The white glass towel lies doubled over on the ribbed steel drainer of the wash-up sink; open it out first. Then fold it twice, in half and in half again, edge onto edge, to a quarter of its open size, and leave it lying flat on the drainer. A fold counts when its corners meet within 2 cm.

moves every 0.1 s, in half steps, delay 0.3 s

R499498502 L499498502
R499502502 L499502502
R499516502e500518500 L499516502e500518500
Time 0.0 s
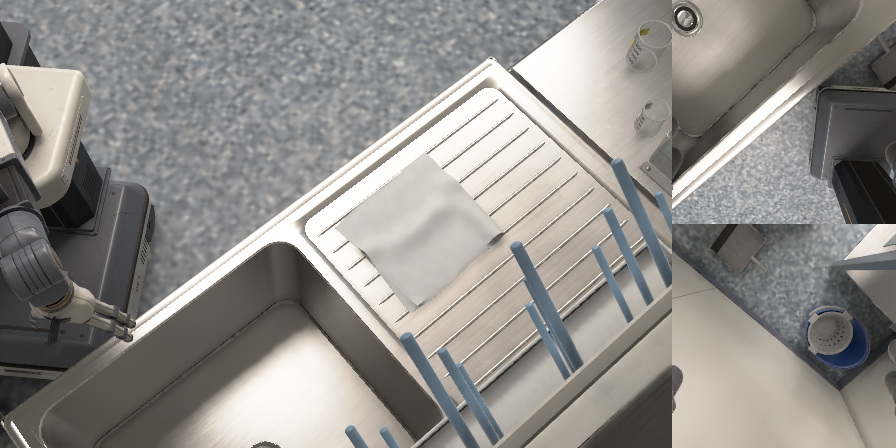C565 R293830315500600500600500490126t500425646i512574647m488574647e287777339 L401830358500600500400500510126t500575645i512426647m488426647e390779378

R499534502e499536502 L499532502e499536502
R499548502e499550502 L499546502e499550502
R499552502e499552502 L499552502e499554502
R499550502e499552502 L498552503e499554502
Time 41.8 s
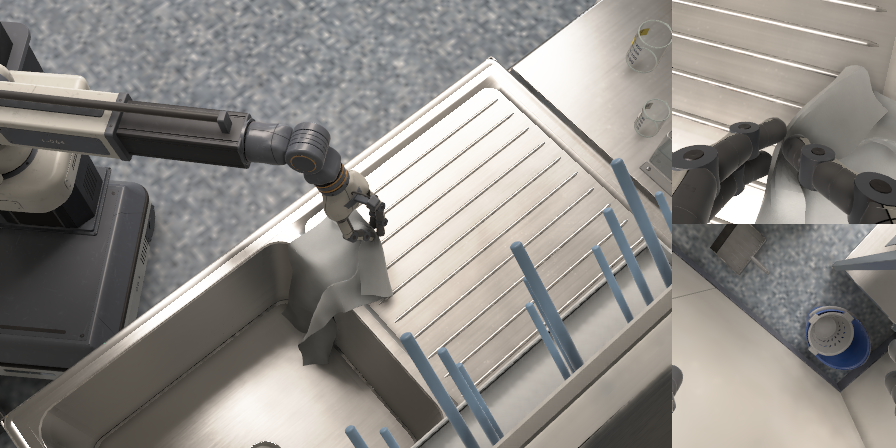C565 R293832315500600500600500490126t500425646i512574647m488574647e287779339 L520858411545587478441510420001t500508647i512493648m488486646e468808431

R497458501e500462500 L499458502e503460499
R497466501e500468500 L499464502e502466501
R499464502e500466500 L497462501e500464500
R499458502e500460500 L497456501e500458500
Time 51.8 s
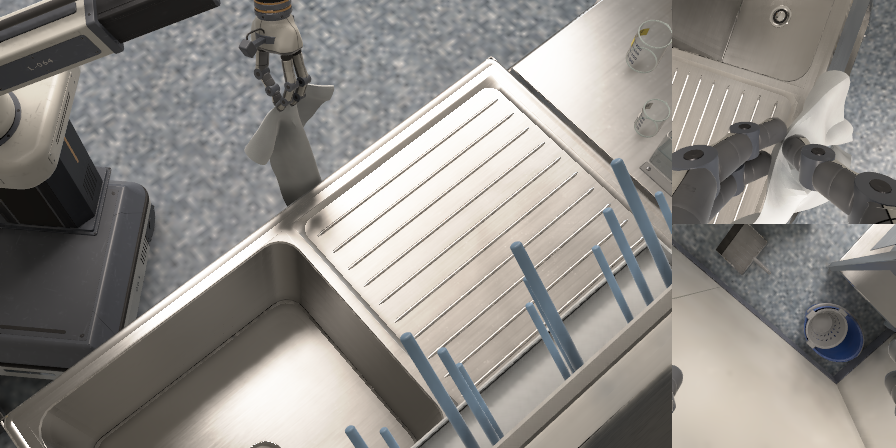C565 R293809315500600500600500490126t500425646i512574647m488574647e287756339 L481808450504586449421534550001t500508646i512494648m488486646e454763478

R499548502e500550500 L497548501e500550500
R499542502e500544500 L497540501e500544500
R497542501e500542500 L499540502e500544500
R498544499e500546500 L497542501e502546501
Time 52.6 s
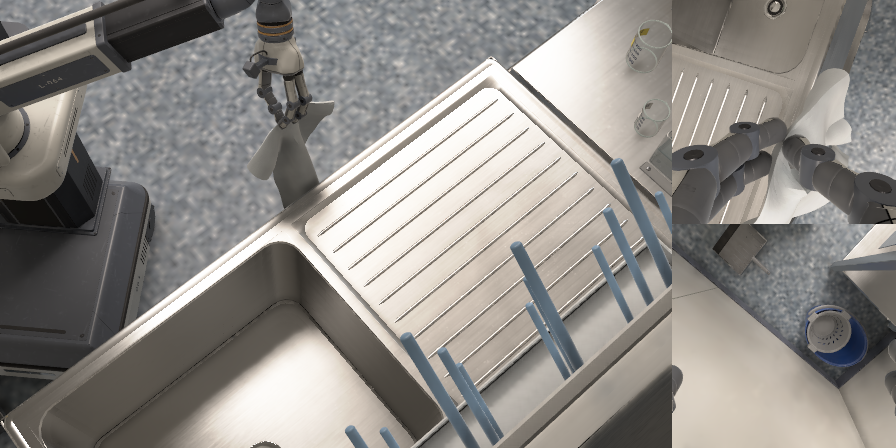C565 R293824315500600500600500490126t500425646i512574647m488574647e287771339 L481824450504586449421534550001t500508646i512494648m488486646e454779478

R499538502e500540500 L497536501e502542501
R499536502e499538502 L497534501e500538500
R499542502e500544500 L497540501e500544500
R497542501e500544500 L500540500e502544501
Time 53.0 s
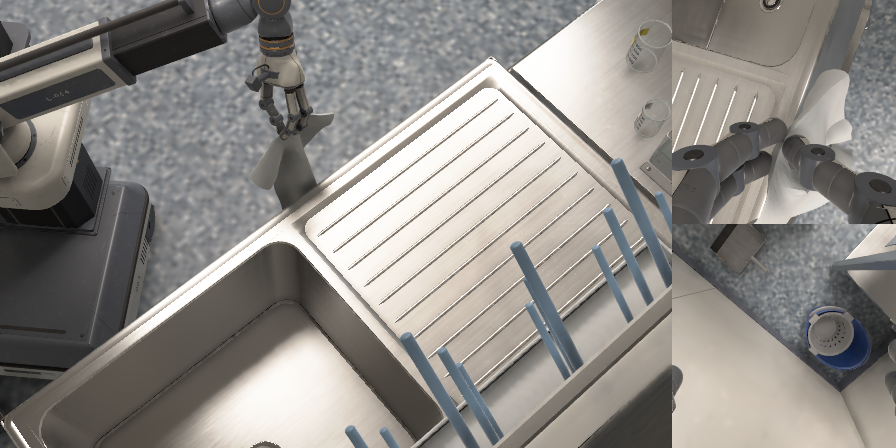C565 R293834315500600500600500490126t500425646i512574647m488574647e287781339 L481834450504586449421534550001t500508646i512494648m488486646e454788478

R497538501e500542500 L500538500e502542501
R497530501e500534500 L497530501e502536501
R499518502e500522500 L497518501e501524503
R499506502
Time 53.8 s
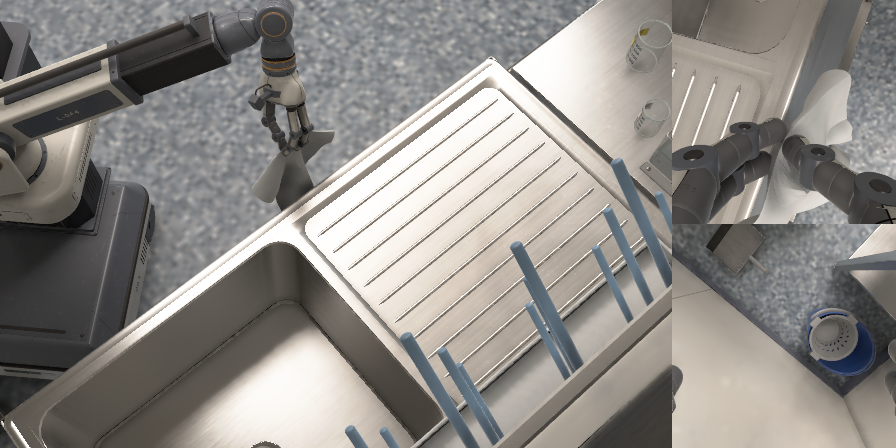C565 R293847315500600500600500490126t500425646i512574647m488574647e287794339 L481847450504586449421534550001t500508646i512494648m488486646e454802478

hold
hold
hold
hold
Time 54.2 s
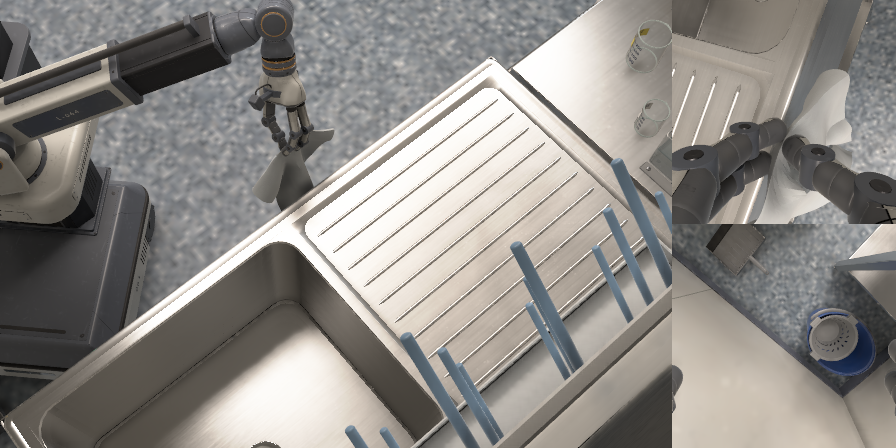C565 R293847315500600500600500490126t500425646i512574647m488574647e287794339 L481847450504586449421534550001t500508646i512494648m488486646e454802478

hold
hold
hold
hold
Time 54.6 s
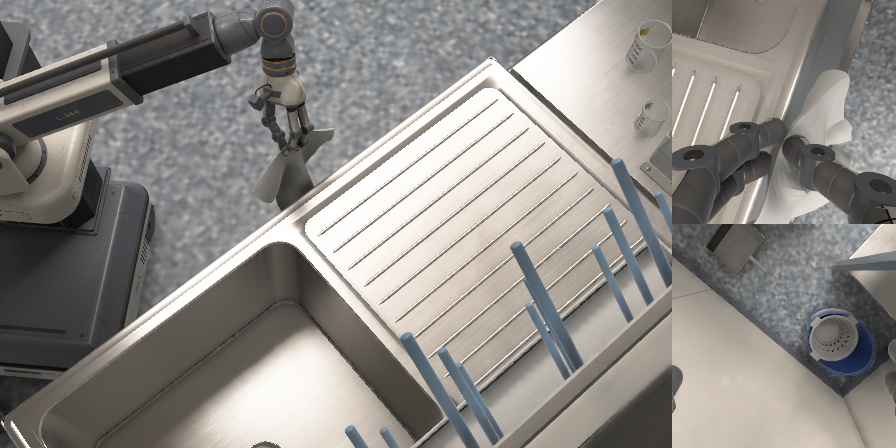C565 R293847315500600500600500490126t500425646i512574647m488574647e287794339 L481847450504586449421534550001t500508646i512494648m488486646e454802478

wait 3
L506500494
L514504485497498501500
L529510474496496502500
L540512464497494505500
L547516457497494505500
L547520457497494505500
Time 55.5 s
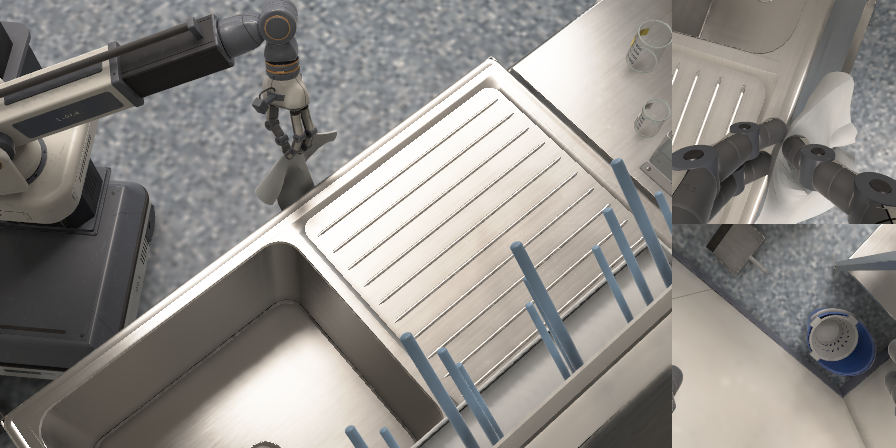C565 R293847315500600500600500490126t500425646i512574647m488574647e287794339 L483848448504585448420534549001t500508646i512494648m488486646e456803477

L540528464
L534534474499498502500
L524540485501502503500
L519540493502506504500
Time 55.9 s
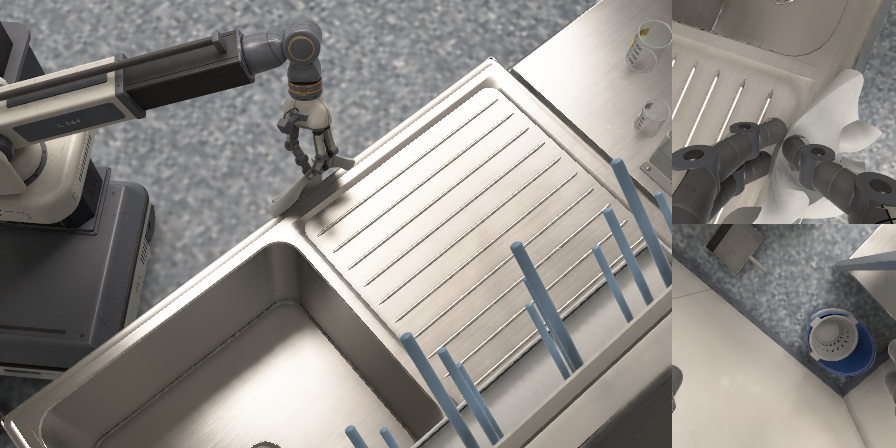C565 R293847315500600500600500490126t500425646i512574647m488574647e287794339 L493852439503584446417532545001t500508646i512494648m488486646e465806471

L513538502503510502500
L512534508504512501500
L510532514506514499500
L510530514506514499500
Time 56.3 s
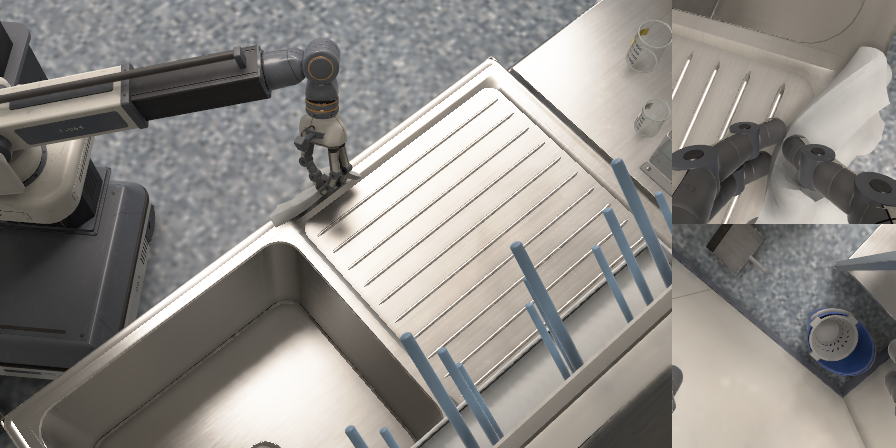C565 R293847315500600500600500490126t500425646i512574647m488574647e287794339 L498861436499585447417529548001t500508646i512494648m488486646e473813468

L510530514506514499500
L508526513504514501500
L505518510504512501500
L503512507503508499500
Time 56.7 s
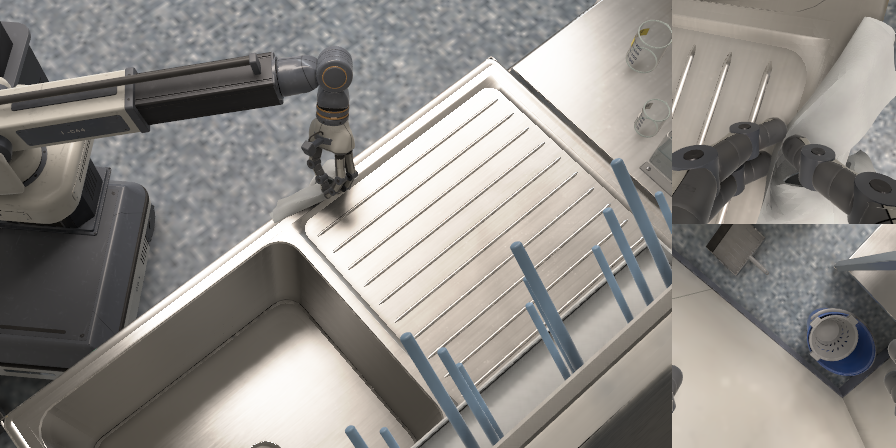C565 R293847315500600500600500490126t500425646i512574647m488574647e287794339 L500868439494586450422527557001t500508646i512493648m488486646e478818468

L501504503
hold
hold
hold
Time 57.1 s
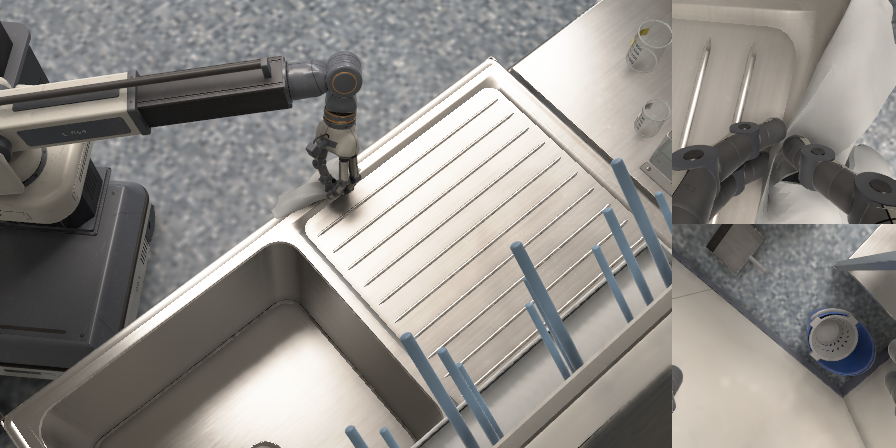C565 R293847315500600500600500490126t500425646i512574647m488574647e287794339 L502873440491588453427526563001t500508646i512493648m488486646e482821468

hold
hold
hold
hold
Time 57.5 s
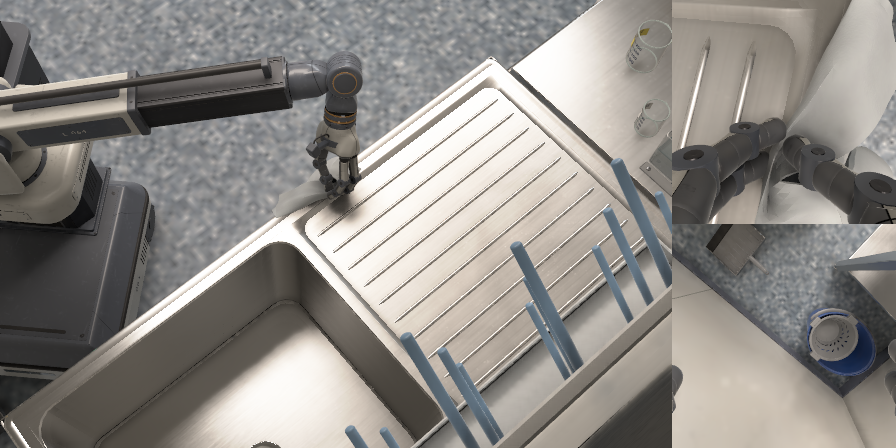C565 R293847315500600500600500490126t500425646i512574647m488574647e287794339 L502873440491588453427526563001t500508646i512493648m488486646e482822468

hold
hold
hold
hold
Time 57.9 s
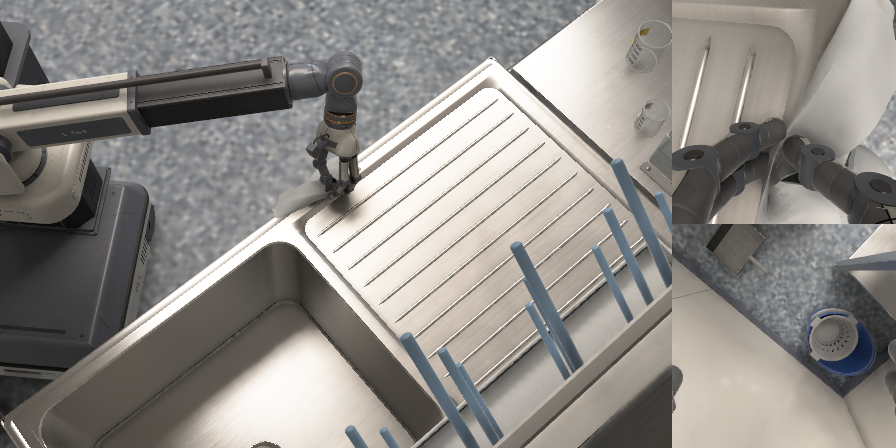C565 R293847315500600500600500490126t500425646i512574647m488574647e287794339 L502873440491588453427526563001t500508646i512493648m488486646e482822468

hold
hold
hold
hold
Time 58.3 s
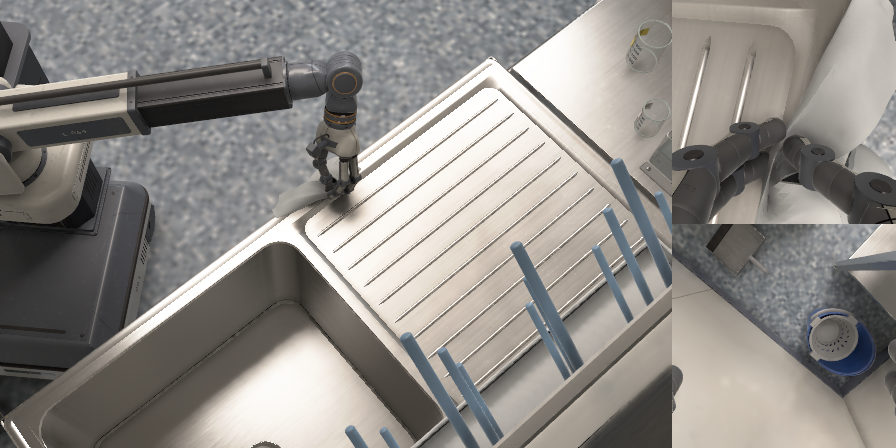C565 R293847315500600500600500490126t500425646i512574647m488574647e287794339 L502873440491588453427526563001t500508646i512493648m488486646e482822468

hold
hold
hold
hold
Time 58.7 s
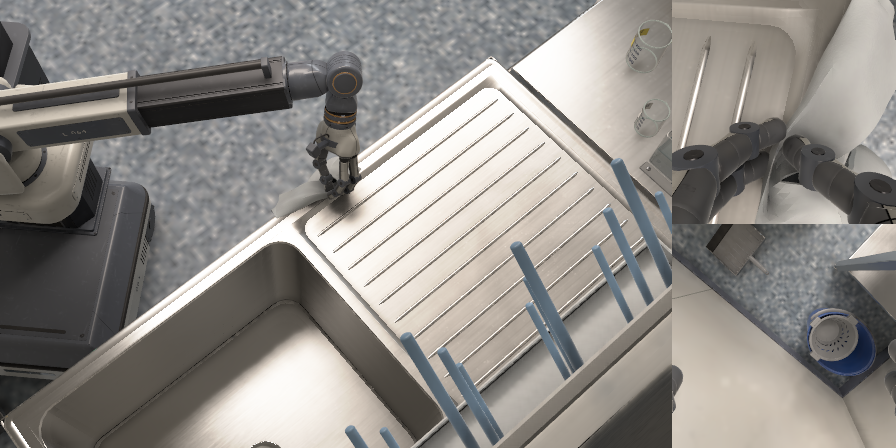C565 R293847315500600500600500490126t500425646i512574647m488574647e287794339 L502873440491588453427526563001t500508646i512493648m488486646e482822468

hold
hold
hold
hold
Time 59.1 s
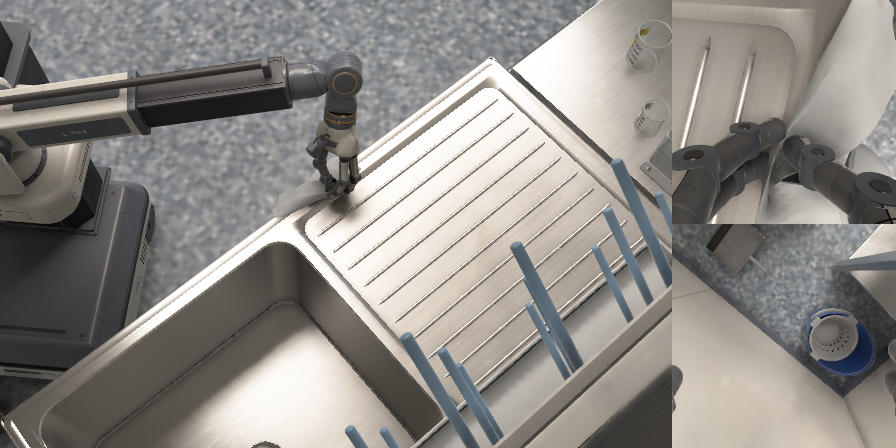C565 R293847315500600500600500490126t500425646i512574647m488574647e287794339 L502873440491588453427526563001t500508646i512494648m488486646e482822468

hold
L502498497
L505498492498502499500
L514500483
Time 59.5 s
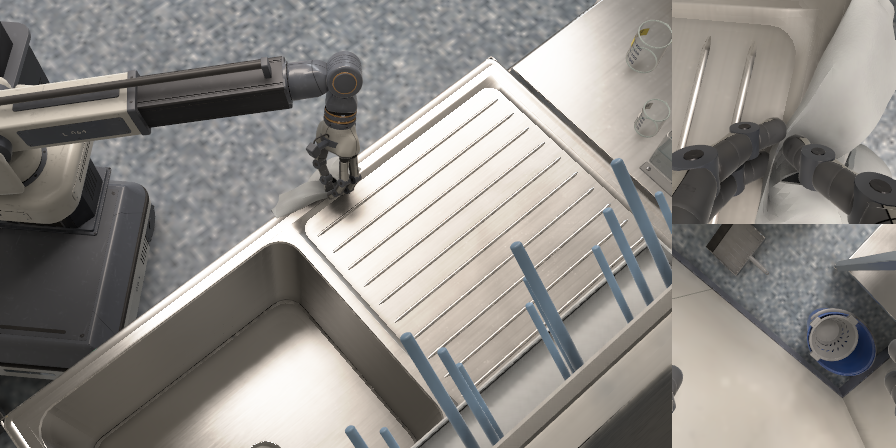C565 R293847315500600500600500490126t500425646i512574647m488574647e287794339 L502873440491588453427526563001t500508646i512494648m488486646e482822468

L518500476498504496500
L524500470498504496500
L526498471497502493500
R497498501 L529498471497500491500
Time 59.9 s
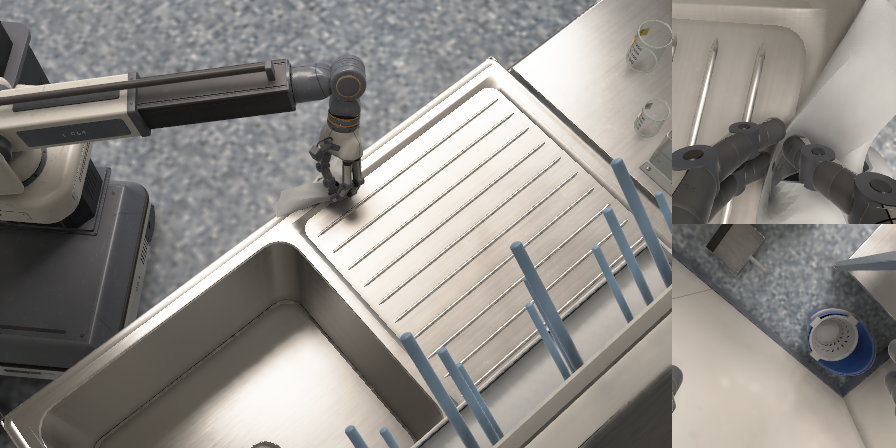C565 R293847315500600500600500490126t500425646i512574647m488574647e287794339 L503873439490587452427527563001t500508646i512493648m488487646e484822467

L527498470497500491500
L527496470496500488500
L527496473496498488500
L527496473497498486500
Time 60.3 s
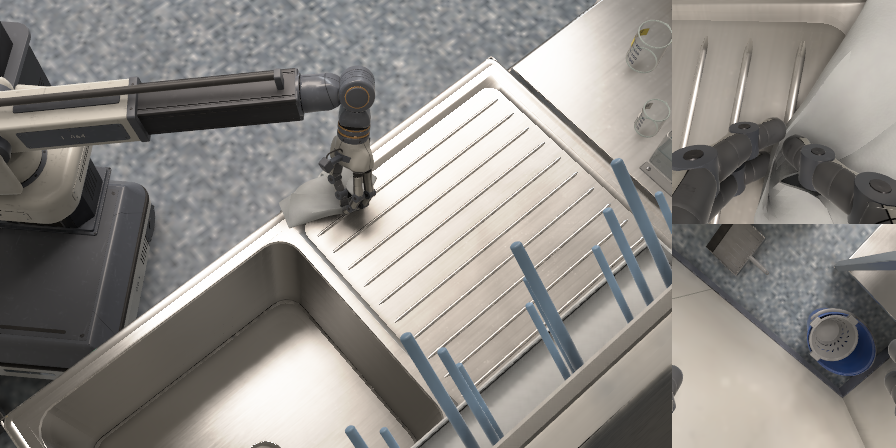C565 R293847315500600500600500490126t500425646i512574647m488574647e287794339 L510873432494587451430532564000t500508646i512493648m488487646e488822462

L529496474497498486500
L526496474496498488500
L524496478497498491500
L516496482498498492500
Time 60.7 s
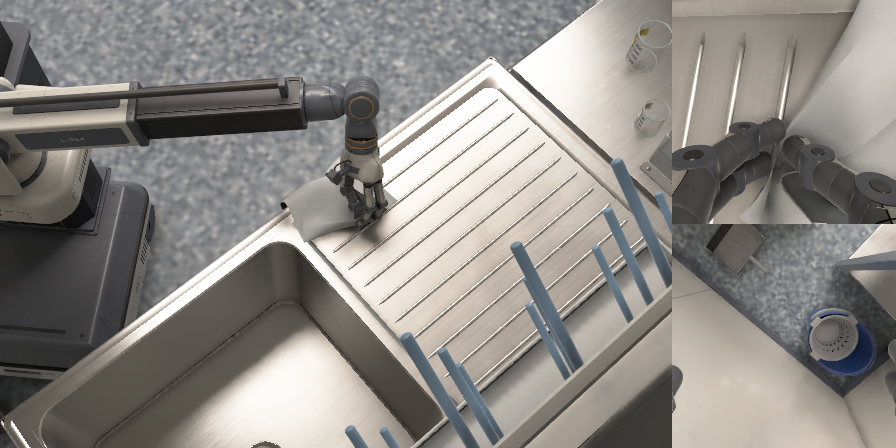C565 R293847315500600500600500490126t500425646i512574647m488574647e287794339 L516873426502586449433539563000t500508646i512493648m488487646e490823458

L509496489498500492500
L503498495
hold
hold
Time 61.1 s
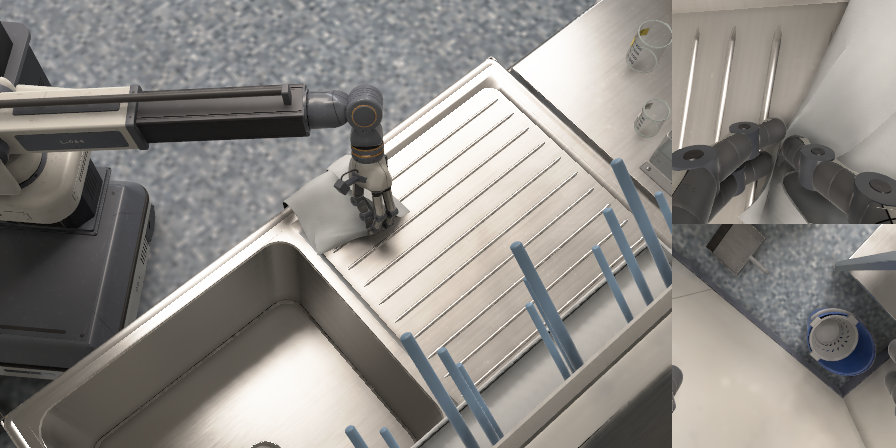C565 R293847315500600500600500490126t500425646i512574647m488574647e287794339 L521873421508585447434544561000t500508646i512493648m488487646e491823455

hold
hold
hold
hold
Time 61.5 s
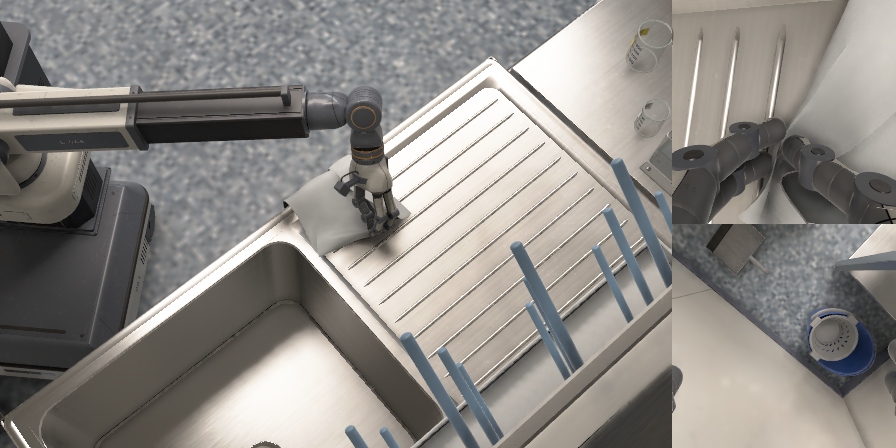C565 R293847315500600500600500490126t500425646i512574647m488574647e287794339 L521873421509584447435545561000t500507646i512493648m488487646e491824454

L494496506502500501500
L488496511502500504500
L480496520504500505500
L474496529504502505500
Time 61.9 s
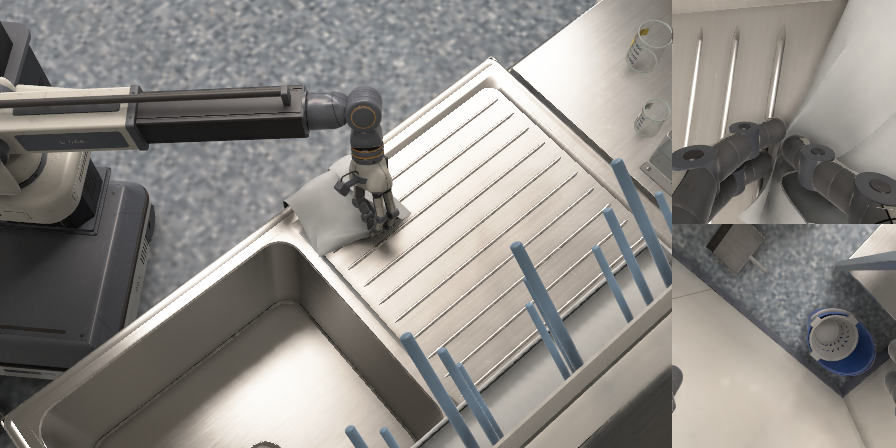C565 R293847315500600500600500490126t500425646i512574647m488574647e287794339 L521873421509584447435545561000t500507646i512493648m488487646e491824454

L469496533506502506500
L468494534507502507500
L467494533507502507500
L467496533506502509500
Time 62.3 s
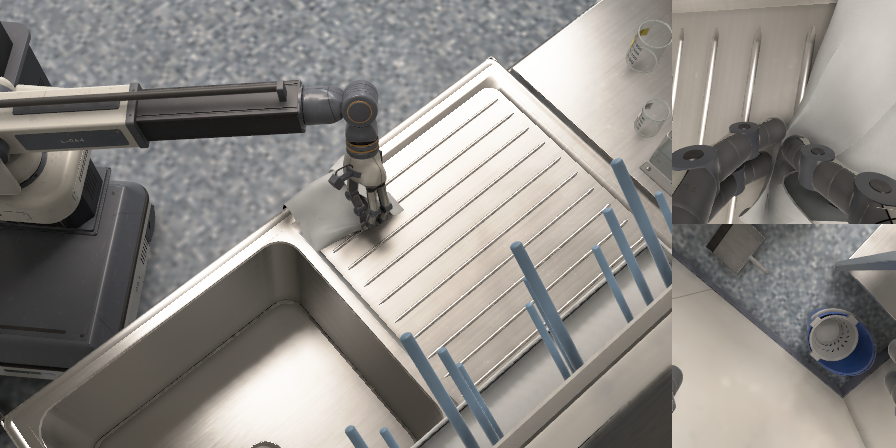C565 R293847315500600500600500490126t500425646i512574647m488574647e287794339 L518873424506586449434542563001t500507646i512493648m488487646e489823456

L463496531506500509500
L463496528507498507500
L460498524508496505500
L458498520508496505500
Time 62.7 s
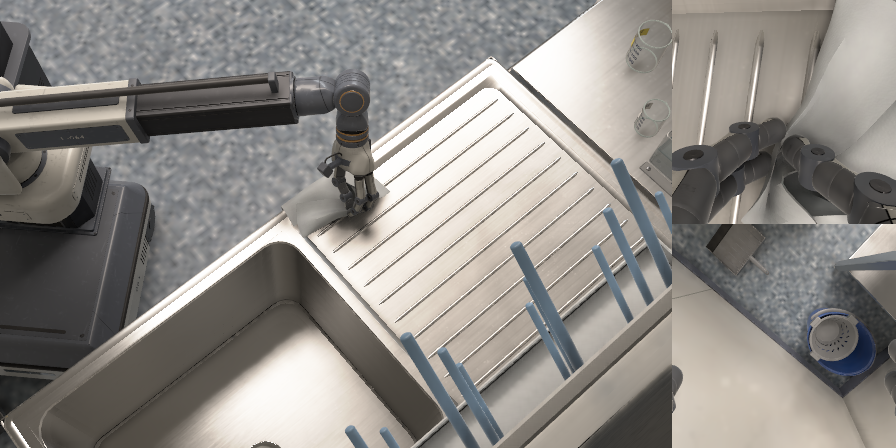C565 R293847315500600500600500490126t500425646i512574647m488574647e287794339 L511873431501588453433535565001t500507646i512493648m488487646e486822460

L457498510506496506500
L458498499504494505500
L460498488503494502500
L463498483502496501500
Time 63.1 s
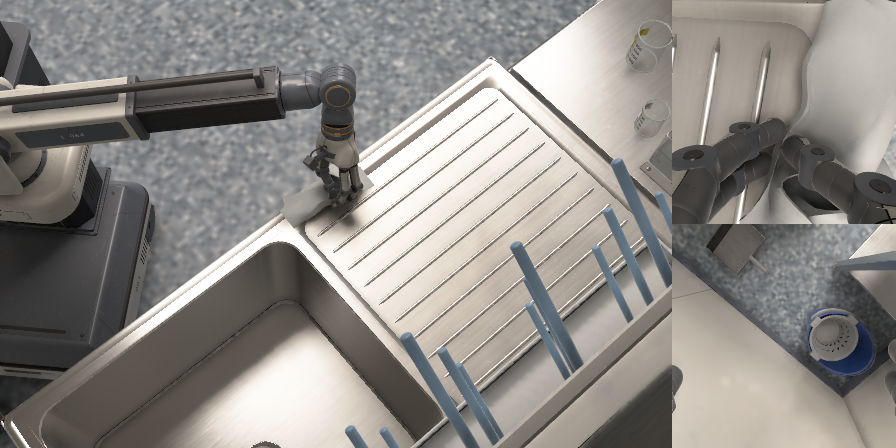C565 R293847315500600500600500490126t500425646i512574647m488574647e287794339 L503873436498591458430529565000t500507646i512493648m488486646e480820462

L472498484t500491496i500510496
L480498490500498500500
L490500493i500511496
hold
